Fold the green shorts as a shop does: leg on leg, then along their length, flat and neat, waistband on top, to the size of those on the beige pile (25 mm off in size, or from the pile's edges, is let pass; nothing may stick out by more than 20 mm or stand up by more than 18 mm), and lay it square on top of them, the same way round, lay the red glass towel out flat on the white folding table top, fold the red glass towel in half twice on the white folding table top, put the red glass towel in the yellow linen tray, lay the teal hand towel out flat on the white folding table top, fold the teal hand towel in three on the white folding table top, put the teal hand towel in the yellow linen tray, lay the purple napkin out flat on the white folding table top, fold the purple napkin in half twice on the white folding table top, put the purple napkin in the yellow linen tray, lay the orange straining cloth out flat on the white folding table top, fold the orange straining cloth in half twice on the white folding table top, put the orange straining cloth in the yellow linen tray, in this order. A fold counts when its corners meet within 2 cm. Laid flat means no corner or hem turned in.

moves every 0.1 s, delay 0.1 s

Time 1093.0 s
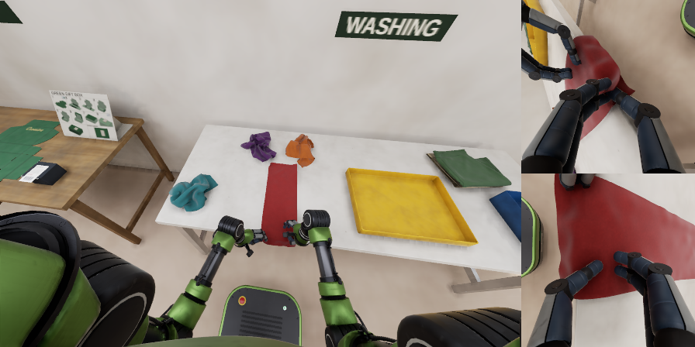C552 R529712326465582545496450587015t500484645i512516646m488516647e555661230 L501714318573565521441576472000t500506646i512496648m488498647e438659231 E508552

Rt500497501 L505494502t500509499i500490498m500488499
L507493502t500502500i500497499m500495500
L507492502t500511500i500488499m500486500
L505492502500499499500t500505500i500495500m500494500
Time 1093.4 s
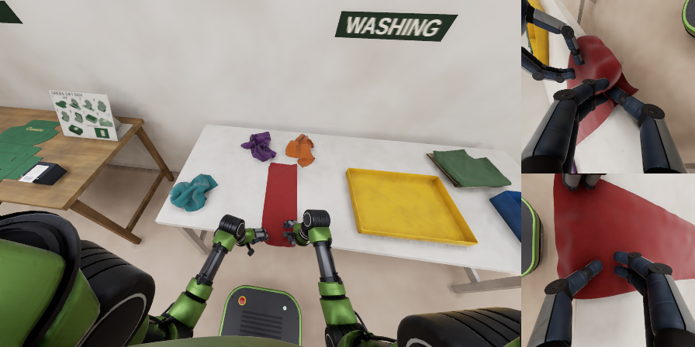C552 R529712326465582545496450587015t500483645i512516646m488516647e555661230 L502712319573565522441576472002t500510645i512492646m488492646e438659232 E508552

L500495501501495497500t500512500i500488500m500488500
L495498499502492495500t500504500i500496501m500496500
L491500497503490494500t500510500i500489500m500490500
Rt500497502 L490499497503491494500t500504500i500495500m500496500
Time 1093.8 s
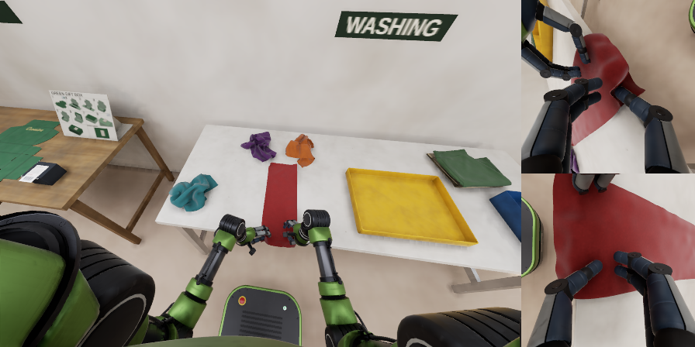C552 R529712326465582545496450587016t500483645i512516646m488516647e555661230 L503711319574563525444577470020t500520645i512482646m488482646e438659231 E508552

Rt500496502 L488500497503491495500t500510500i500490500m500490500
L488500497502491495500t500504500i500496500m500496500
Rt500496501 L488501497502490495500t500507500i500493500m500493500
L488502497502489495500t500503500i500496500
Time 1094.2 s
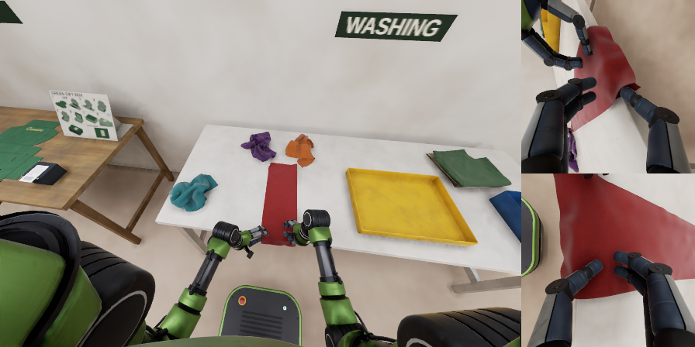C552 R529712326465582545496450587016t500483646i512516646m488516647e555661230 L499710319574557536453582467036t500527645i512474646m488474646e436657224 E508552

L489503497502488495500t500504500i500495500m500495500
L489504498502488495500t500504500i500496500m500496500
L490505498501488495500
L490505499501488495500i500497500m500498500
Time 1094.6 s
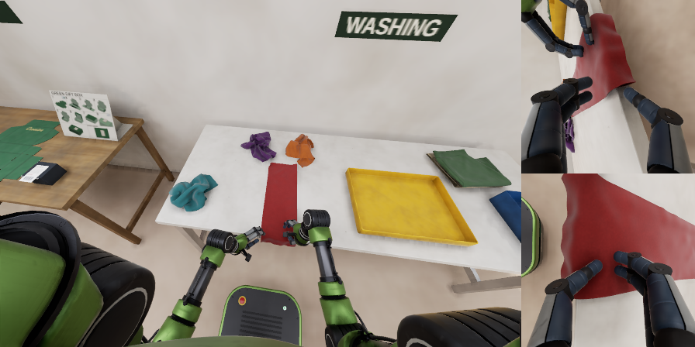C552 R529712326465582545496450587016t500483646i512516646m488516647e555661230 L495711318572551547463585463045t500532645i512469646m488469646e435655217 E508552

L492505498501490496500
Rt500496501 L493504499501492497500i500499500m500499500
hold
L498501499
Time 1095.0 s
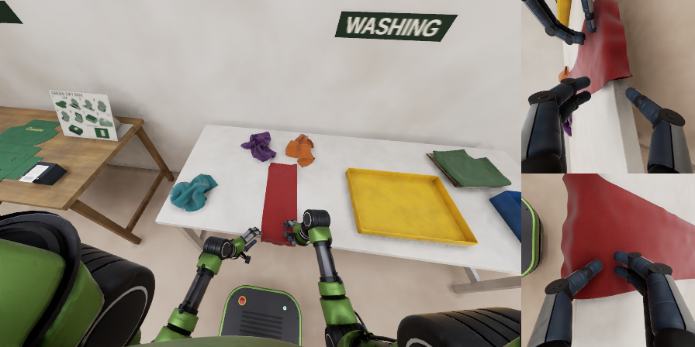C552 R529712326465582546496450587016t500483646i512516646m488516647e555661230 L492713318568547556473587460049t500534645i512467646m488468646e435653213 E508552

hold
hold
R500496498501500501500t500495501m500501500 L501501499500498500500t500501500i500499500m500499500
R500490496503500501500t500492501i500503501m500504500 L502503498500497499500t500502500m500498500
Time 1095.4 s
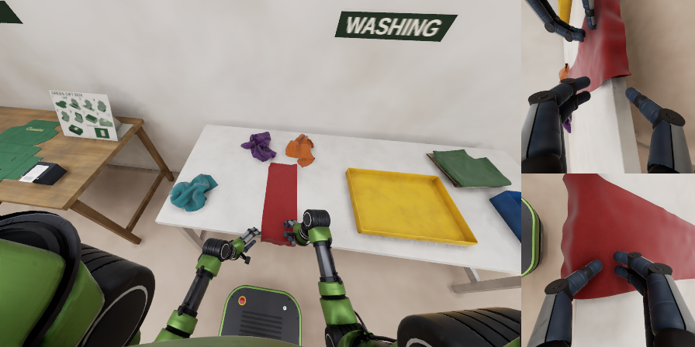C552 R529712326465582546496450587016t500483646i512516646m488516647e555661230 L491713318567547558474588459049t500534645i512467646m488467646e435653212 E508552

R500487490507500502500t500492501 L503505497500495498500
R500486484511500502500t500497500i500504501m500504500 L503506496500494498500t500502500i500498500
R501490476513501503500t500500499i500504500m500504500 L503505495500494498500
R502492472513501503500t500500499i500505500m500504500 L503504495500495498500t500502500m500498500
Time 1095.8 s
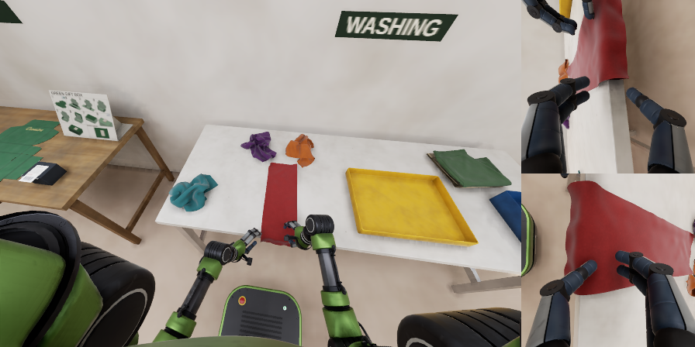C552 R529707323463577552497443582027t500476646i512519647m488520647e555660224 L492715317564546561478588458052t500536645i512466646m488466646e433653212 E508552

R503495470513501503500t500498499i500505499m500504499 L503504496500496498500t500501500
R503497471514501503500i500504500m500503500 L504504497500496498500t500501500i500499500
R503501474516502502500t500495500i500506500m500506500 L505505497500495498500
R503504478517502502500i500504500m500504500 L506505497500494497500
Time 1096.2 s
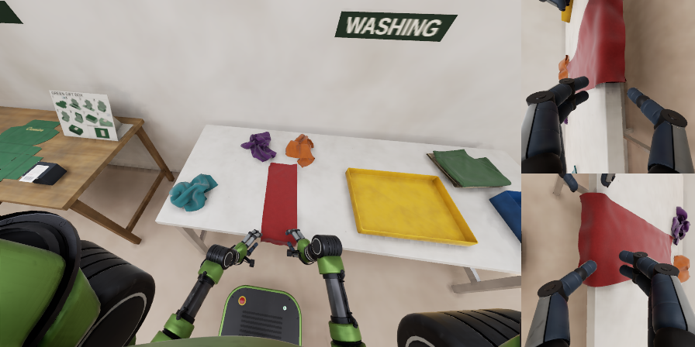C552 R530706313461566564500430572033t500474645i512524647m488524646e556657206 L493717317562544565483588456055t500537645i512465646m488464646e430652212 E508552

R503510482518503502500t500493500i500508500m500508500 L507505497501494497500
R503516486518503502500t500497500i500504500m500504500 L508505497501494497500t500501500i500498500m500499500
R503521489518503501500t500492500i500508500m500508500 L508505497501493496500
R503524493517503501500t500496500i500503500m500504500 L509505497501493496500
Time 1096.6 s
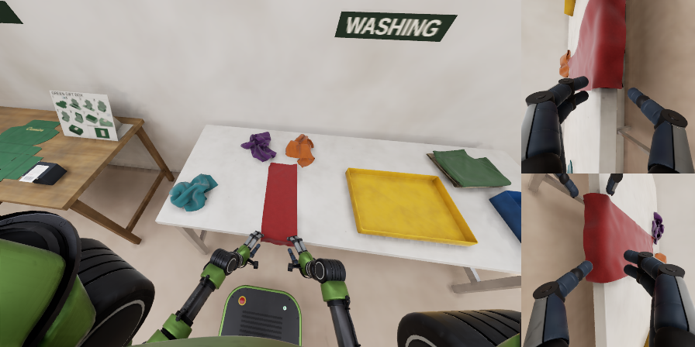C552 R531709308462550578504417555045t500469645i512531647m488530647e556650191 L496718316558541570489589456056t500537645i512464646m488464646e426652213 E508552

R502525500512502501500t500494500i500506500m500506500 L511504499t500501500
R502524507 L512503500
R501519512i500503500 L511502501
R501514512 L508501502
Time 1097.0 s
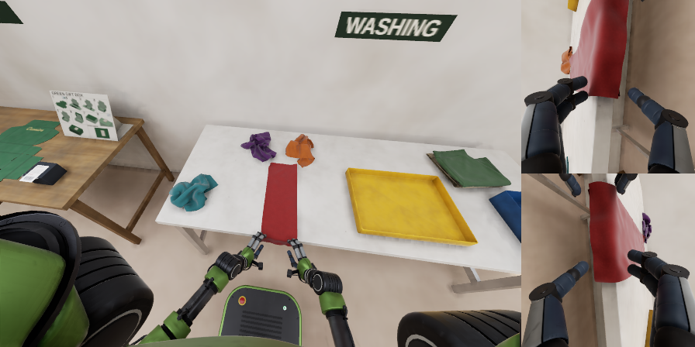C552 R532717309463538585506410543056t500463645i512536647m488536647e556649188 L499720316556539573494590457057t500538645i512463646m488464646e422652216 E508552

R500508508 L505501501
hold
hold
hold
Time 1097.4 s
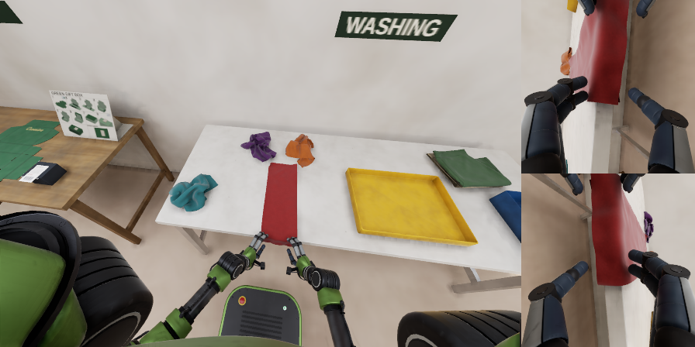C552 R532720311463538585506410543057t500462645i512536647m488537647e556650191 L501720316556539573494590457057t500538645i512463646m488464646e422653218 E508552

R501500500
R502501501500500499500 L501501500
R503502501 L501502500
R504503501 L502504499
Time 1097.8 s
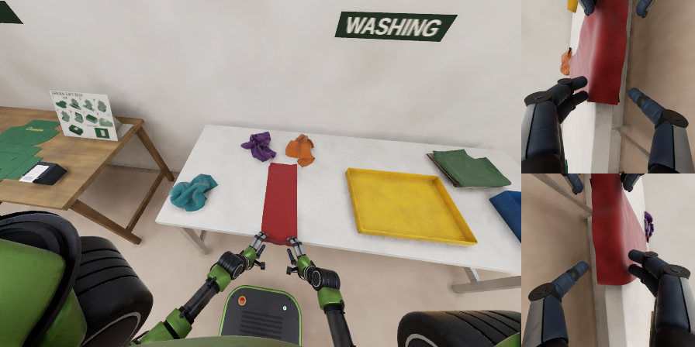C552 R532720311463539585506410543057t500462645i512536647m488537647e556651192 L501720316556539573494590457057t500538645i512463646m488464646e422653218 E508552

R503504501 L502505499500501500500
R502505501 L501505500
R501504502 L501504502
R501503503 L500503503
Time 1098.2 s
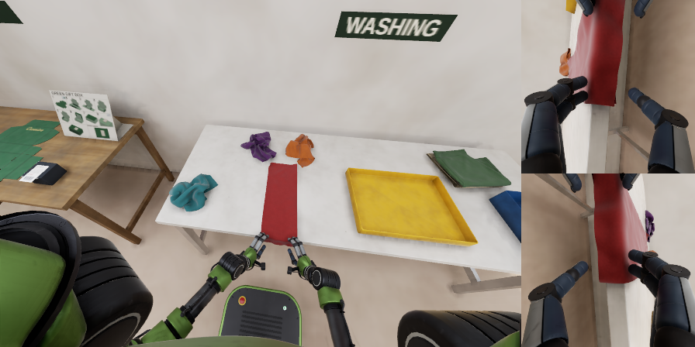C552 R533722312464539585506410543057t500462645i512536647m488537647e555651192 L502722316557539573494590457057t500538645i512463646m488464646e422653219 E508552

R501501505 L501502505
R501500506 L500501505
R501500506 L501501506
R501500506 L501501506
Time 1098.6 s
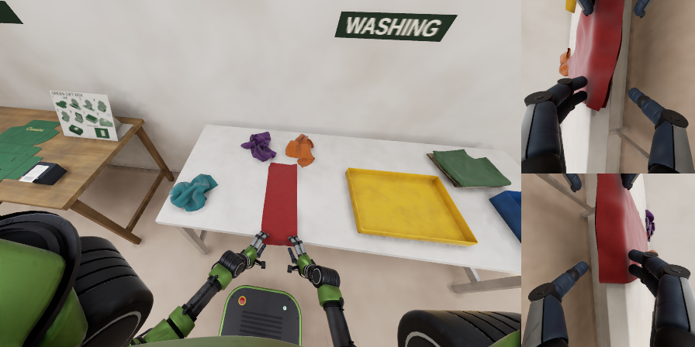C552 R534722313464539585506410543057t500462645i512536647m488537647e554652194 L502722318557539573494590457058t500538645i512463646m488462646e424654220 E508552

R500500505 L501500506
R500500504
Lm500502501
L500500501
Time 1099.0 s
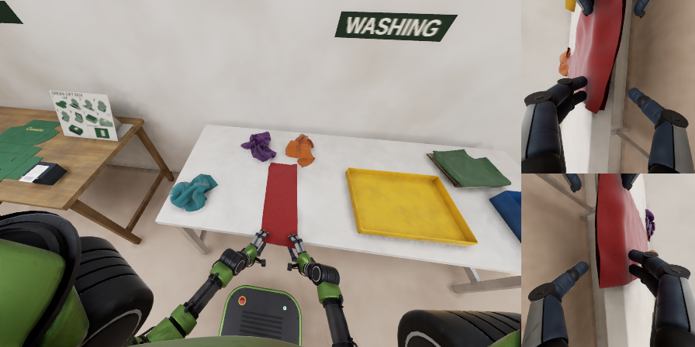C552 R534722315464539585506410543057t500462645i512536647m488537647e554652195 L502723319557539573494590457058t500538645i512463646m488462646e425654220 E508552

hold
hold
Lm500503500
hold
hold
R500500501
Lm500504499
Rm500499500
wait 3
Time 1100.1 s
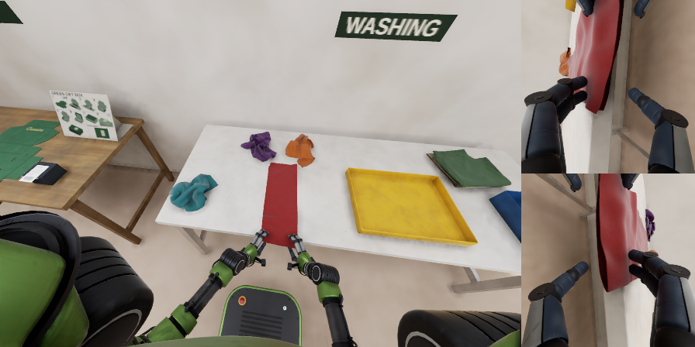C552 R534722315464539585506410543057t500462645i512536647m488537647e554653196 L502722319557539573494590457058t500538645i512463646m488462647e425654220 E508552

R500498501 L500498501
R500496502 L501496502t500499500m500502500
R501493502m500499500 L501493502500500499500i500501500m500503500
R501490502 L501490502t500497500i500503500m500503500
R501489500t500504500i500497500m500497500 L500489501t500496500m500503500
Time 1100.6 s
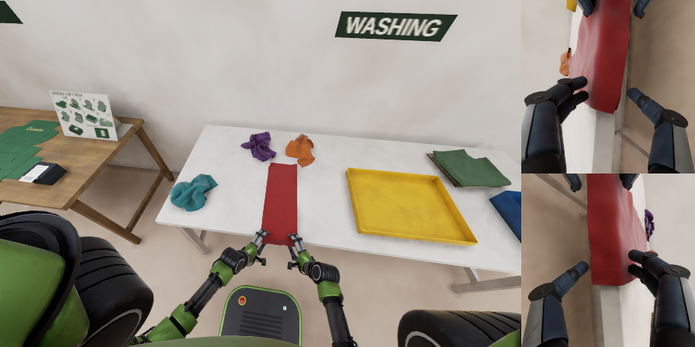C552 R534721316464539585506410543057t500462645i512536647m488536647e554653196 L502721320557539573494590457056t500537645i512463646m488465647e426654220 E508552

R500488499t500503500 L500488501t500497500m500503500
R500488499t500505500i500495500m500495500 L500488500t500496500i500505500m500504500
R499489498t500502500i500498500m500498500 L500488498i500503500m500503500
R499489497t500506499i500495499m500495499 L500488497t500497500m500503500
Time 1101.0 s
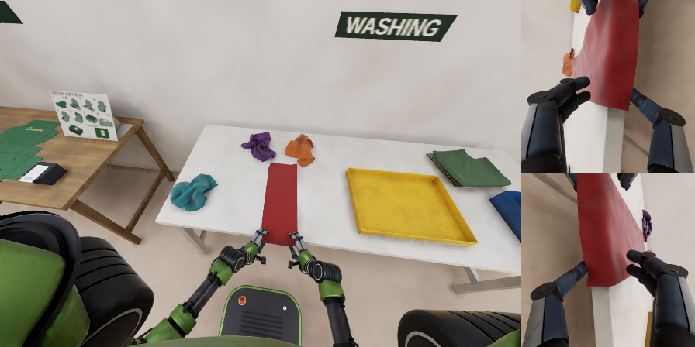C552 R534717316464539585506410544050t500466646i512533647m488533647e554652195 L502717320557539573494590457049t500533645i512467646m488468647e425654219 E508552

R499489497501500500500t500507500i500493500m500493500 L500489496t500491500i500508500m500509500
R499490497t500512500i500488500m500488500 L499491496t500489500i500512500m500511500
R499493497t500502500i500499500m500499500 L499493496t500493500i500508500m500503500
Rt500506499i500495499m500495499 Lt500496499i500503500m500504499
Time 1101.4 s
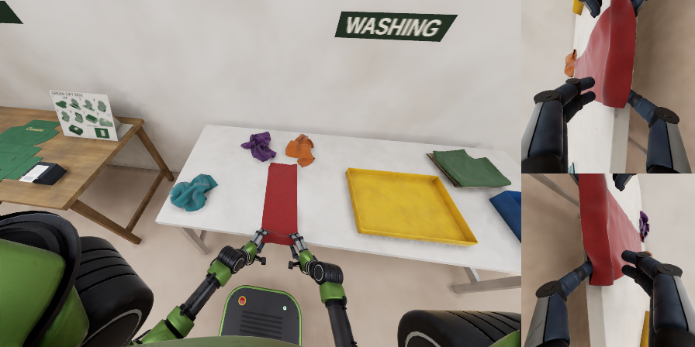C552 R534713315464538585506410543033t500475645i512525647m488525647e554651193 L502713319557539573494590456031t500524645i512475646m488476647e424653218 E508552

Rt500504500i500495500m500496500 Lt500498500i500502500m500503500
Rt500506499i500495499m500495499 Lt500497499m500503499
Rt500501501i500499501m500499501 Lt500493498i500506499m500506499
R500500499t500502500i500499500m500499500 Lt500499500i500502500m500501500
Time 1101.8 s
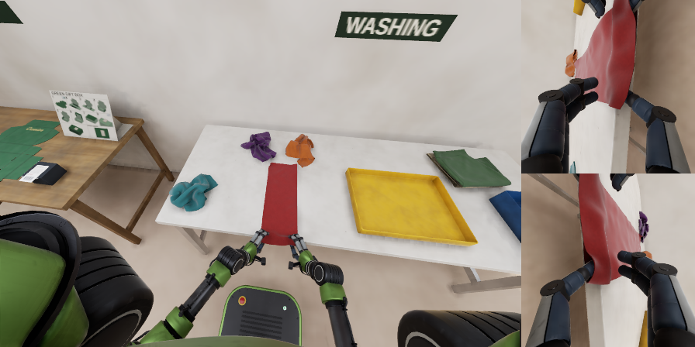C552 R534713314464538585506410543025t500479645i512521646m488521646e554651192 L502713319557539573494590457026t500521645i512478646m488479646e423653218 E508552

Rt500506498i500495499m500495499 Lt500498500i500502500m500502500
Rt500502500i500498500m500498500 Lt500503502i500499501m500499501
Rt500506498i500495499m500495499 Lt500502501
Rt500496502i500501501m500501501
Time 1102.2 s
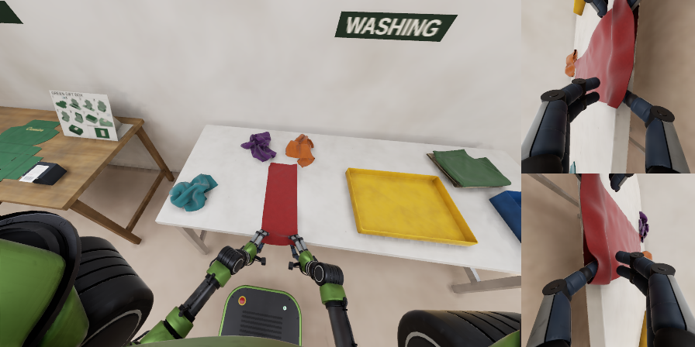C552 R534713314464538585506410543020t500482644i512519646m488519646e554651192 L502713319557539573494590457023t500520645i512480647m488481646e423653218 E508552

Rt500497501
Li500501500
hold
Rt500499500
Rt500499500i500501500m500501500
R500501499t500499500
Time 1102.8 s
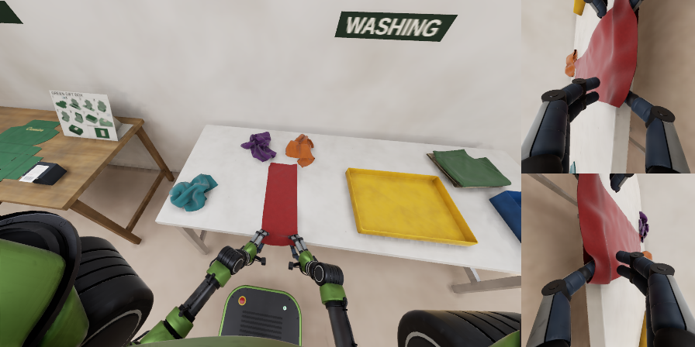C552 R534713314464538585506410543023t500479645i512519647m488520647e554651192 L502713319557539573494590457024t500521645i512480647m488480647e423653218 E508552

R500503498t500497500i500503500m500503500
R500505497t500498500
R500505496t500497500i500503500m500503500
R500506496
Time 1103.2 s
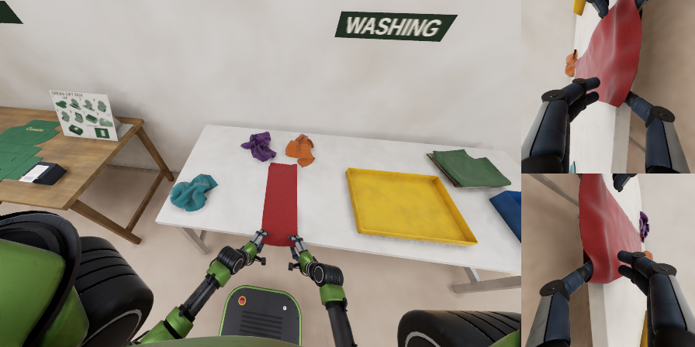C552 R534714314464538585506410543028t500477645i512522647m488522647e554651192 L502713319557539573494590457024t500521645i512480647m488480647e423653218 E508552

R500506496t500497500i500503500m500503500
R500507497
R500507497499499500500t500497500i500503500m500503500
R499507497
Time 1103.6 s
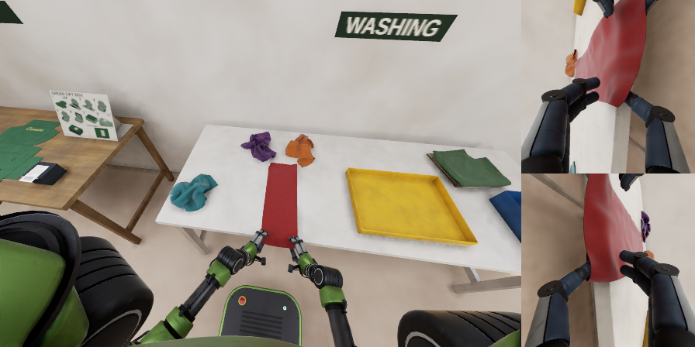C552 R534716312464538585506410543033t500474645i512525647m488525647e554650191 L502713319557539573494590457024t500521645i512480647m488480647e423653218 E508552

R499507498t500497500i500503500m500503500
R500507498
R500507498t500497500i500503500m500503500
R500507498
